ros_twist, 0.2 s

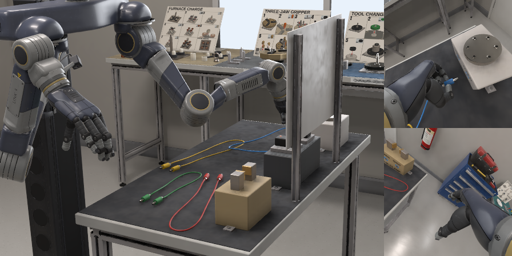R 397 -439 1098, 0 0 -100, 100 0 0, 96, tips 15 -12 123, 21 106 124, 4 106 125, -13 107 122, -28 104 102. L 515 511 890, 26 -23 -94, 4 -97 25, 2, tips 18 -34 106, 18 -58 108, 6 -45 62, -10 -43 56, -22 -41 51. Base. Camera 1256 -1455 1519, -49 83 -28, 87 50 -3

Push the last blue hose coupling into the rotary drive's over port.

right_twist: {linear: {x: 0.001, y: 0.002, z: 0.000}, angular: {x: 0.00, y: 0.00, z: 0.00}}
right_gripper: {position: 0.096}
right_thumb: {thumb_x: 0.000, thumb_y: 0.000, thumb_z: 0.000}
right_index: {index_x: 0.000, index_y: 0.000, index_z: 0.000}
right_middle: {middle_x: 0.000, middle_y: 0.000, middle_z: 0.000}
right_ring: {ring_x: 0.000, ring_y: 0.000, ring_z: 0.000}
right_little: {little_x: 0.000, little_y: 0.000, little_z: 0.000}
left_twist: {linear: {x: 0.049, y: -0.002, z: -0.016}, angular: {x: 0.00, y: 0.04, z: -0.01}}
left_gripper: {position: 0.000}
left_thumb: {thumb_x: -0.005, thumb_y: -0.005, thumb_z: -0.005}
left_index: {index_x: 0.000, index_y: 0.005, index_z: -0.005}
left_middle: {middle_x: 0.000, middle_y: 0.000, middle_z: 0.000}
left_ring: {ring_x: 0.000, ring_y: 0.000, ring_z: 0.000}
left_little: {little_x: 0.000, little_y: 0.000, little_z: 0.000}
cmd_vel: {linear: {x: 0.000, y: 0.000}, angular: {z: 0.00}}
